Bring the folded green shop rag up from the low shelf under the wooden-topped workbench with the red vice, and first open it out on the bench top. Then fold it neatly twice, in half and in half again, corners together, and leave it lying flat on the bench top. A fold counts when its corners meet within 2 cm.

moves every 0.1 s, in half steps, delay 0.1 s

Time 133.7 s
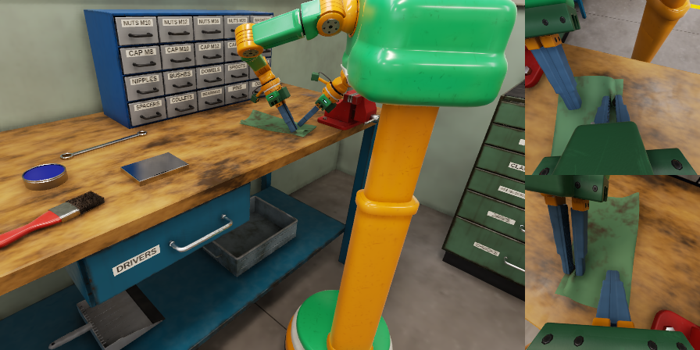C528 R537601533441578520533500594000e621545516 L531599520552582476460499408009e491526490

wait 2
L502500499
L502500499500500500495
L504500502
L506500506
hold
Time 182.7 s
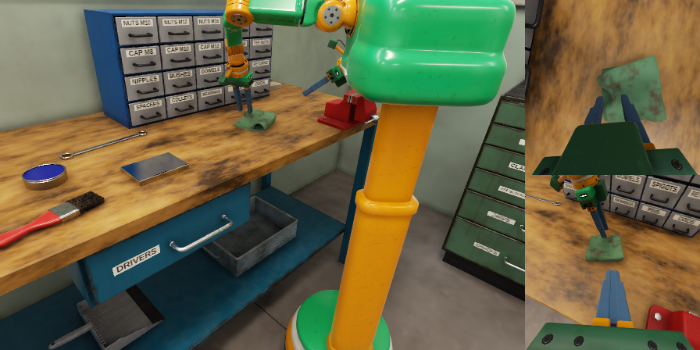C528 R537570523430564532542500591000e627542519 L487588539515595528588500452030e487504480

L493476490
L497488492500500500500
hold
hold
hold
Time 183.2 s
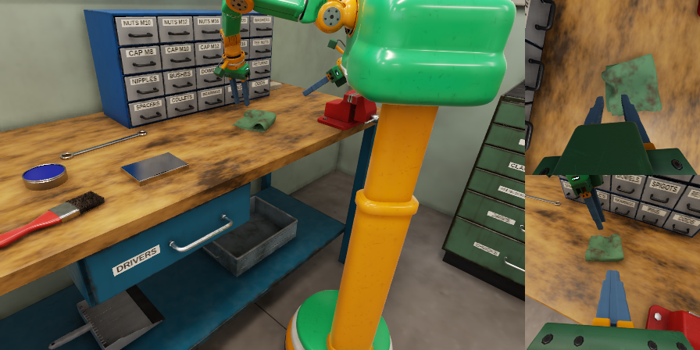C528 R537570523430564532542500591000e627542519 L485583537515595529588500452030e487497479

hold
L504504499503498498506
L507510500507496493500
L512516500516496487500
L514522500521494484500
L514528500521492484500
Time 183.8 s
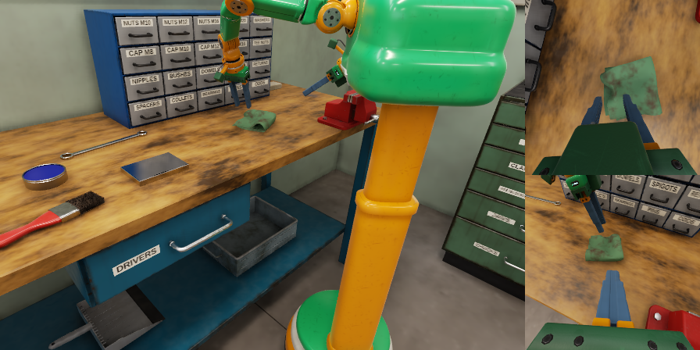C528 R537570523430564532541500591000e627542519 L486585537520592535589498454036e487499478

L513532501519492485500
L510532501513496491500
L506530498507498496500
L503524498
L503516498
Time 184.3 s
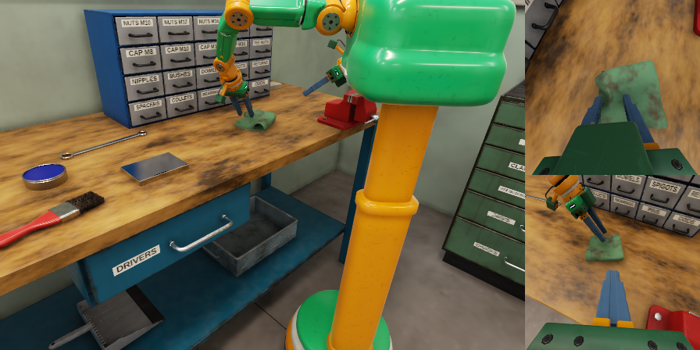C528 R537570523430564532541500591000e627542519 L488593538528583549591494458036e486507477

L502508496501500502500
hold
hold
hold
L503500501
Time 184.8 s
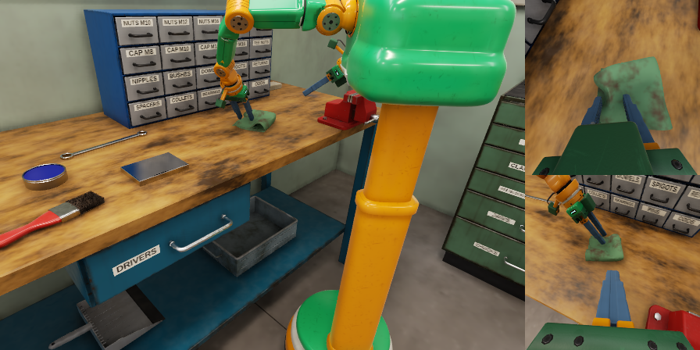C528 R537570523430564532542500591000e627542519 L488596538527583549591495459036e486509477

L501504504
L499508506
L499508503
L502506499
hold
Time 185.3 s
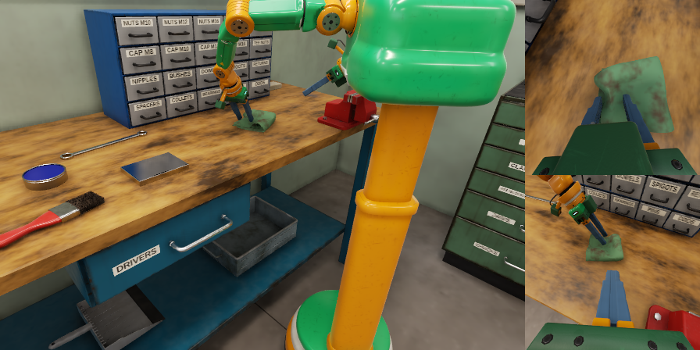C528 R537570523430564532542500591000e627542519 L488597539528583549591494458036e486511478

L502502496500500500490
L507502496500500500490
L508502495500500500492
L508500495
L508500495500500500493
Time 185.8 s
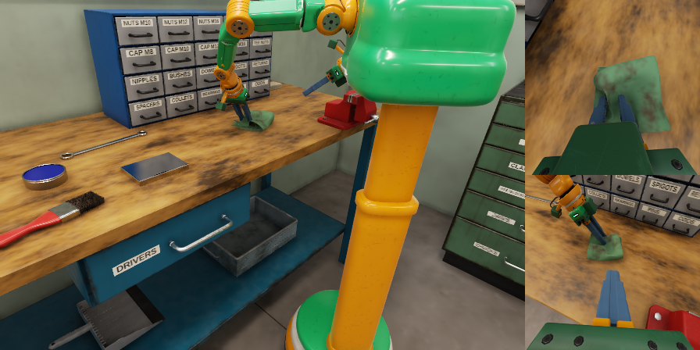C528 R537570523430564532542500591000e627542519 L489598539528583549591494458020e486511478

L508502495
L508502495500500500494
L509502496
L508502497
L508502495
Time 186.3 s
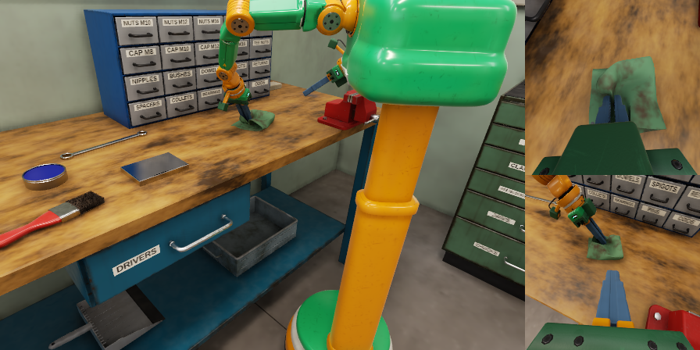C528 R537570523430564532542500591000e627542519 L490598538527583549591494459006e486511478

L510502493
L510502493
L508502495
L507500496
hold
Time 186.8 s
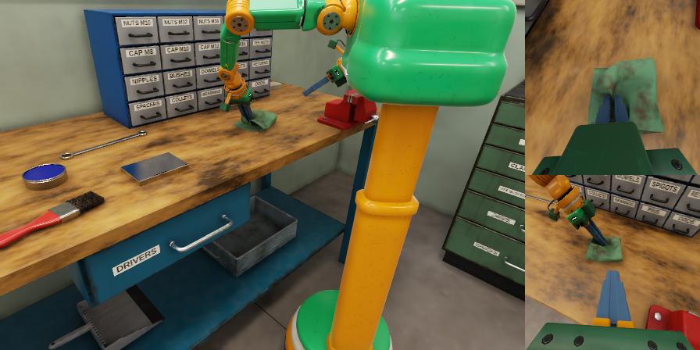C528 R537570523430564532542500591000e627542519 L492598537528583549591494459006e486510477

hold
L503500498500500500497
hold
hold
hold
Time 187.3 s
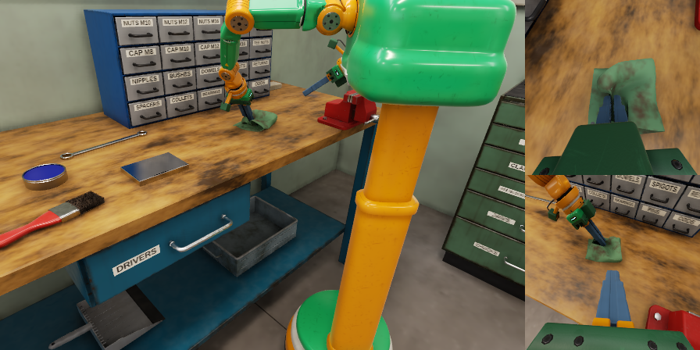C528 R537570523430564532542500591000e627542519 L492598537528583549591494459004e486509477

hold
hold
L504500499
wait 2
L503492498
L505484497
R505500497 L508474497501500502500
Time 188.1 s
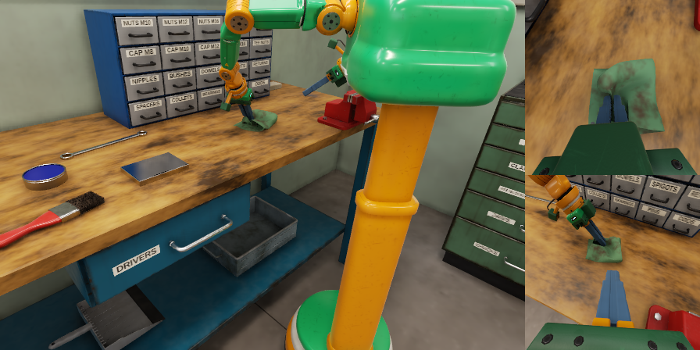C528 R537570523430564532542500591000e627542519 L492597537528583549591494459004e486509477

R508500495500498500500 L512464497
R518504488499496498500 L519456492502500503500
R530508483499492496500 L528454491503502505500e505462478
R538514475498490494500 L537456490503502505500e506464477
R542518470498488494500 L540460488502500503500e508464487
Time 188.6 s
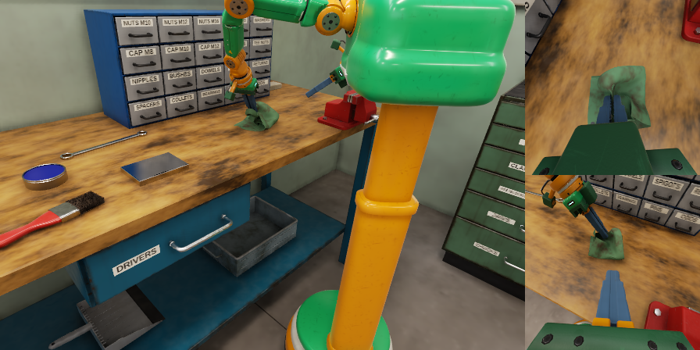C528 R540571522430565529539500592000e630542519 L496588536524583550591498459004e487499474

R540522469498486494500 L545468485e510464493
R536526471498486494500 L551474483e510468501
R527522475499490496500 L556484483
R518514483498494497500 L556492483502500499500
R508506490 L557504482
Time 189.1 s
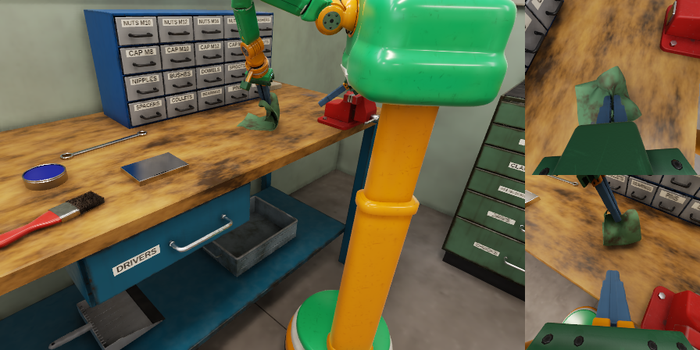C528 R550577514430569521528500596000e639543518 L508580532522583550591500459004e490489473

R504502495 L557512482
L554520481
L552526480
L546530482
L539530484
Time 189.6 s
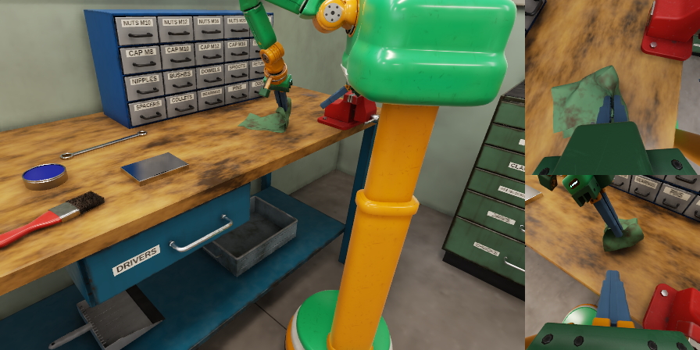C528 R551578513431569519527500596000e640543518 L522585527523583551591501459004e490490483

L530524487
L521518491
L511508495
hold
hold
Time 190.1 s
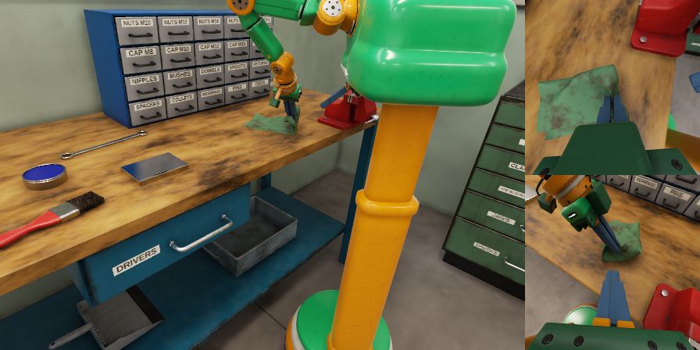C528 R551577513431570519527500596000e640543518 L529590525523583551591500459004e488499484

hold
R508500495502498499500 L508500497504500499500
R515498490502494499500 L514502496508500497500
R524498486500492500500 L523502495511500495500
R531498482499492498500 L532504494514500493500
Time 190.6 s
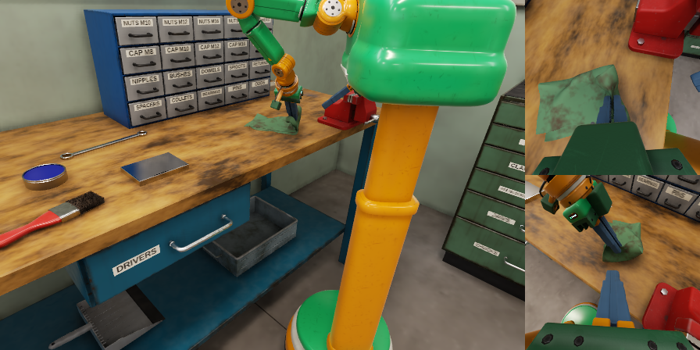C528 R553577512430570518524500597000e641542518 L530591524524581554591500458004e487501483

R530498483501492497500 L538506492514500493500
R525498484501494497500 L538508492513500494500
R518500488 L535512491510500493500
R512502492 L531516492507500496500
R507502496 L526516492505500497500
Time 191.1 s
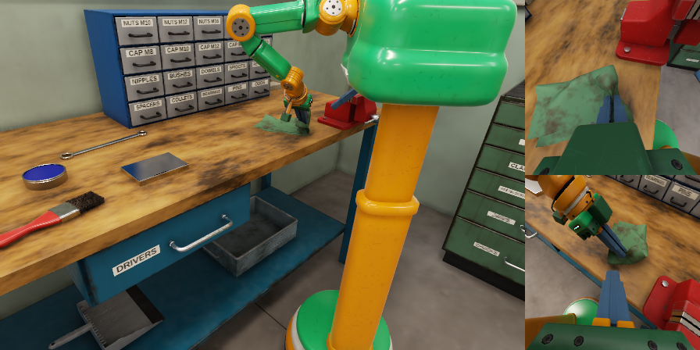C528 R559577509431571514520500598000e648541518 L539593523528572563591500459004e487514476

R505500497 L522516493
L516514495
L512508497
L507504496
hold
